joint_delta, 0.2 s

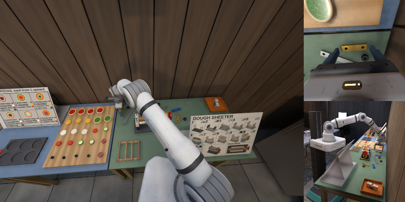R joints -50 67 64 0 48 121, 504 523 31, 0 0 -100, 95 31 0, 98. Torso joints 602. Base. Camera -1 165 810, 64 13 -76, 20 -98 0

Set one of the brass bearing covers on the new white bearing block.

R500517492500491505460 B500500500
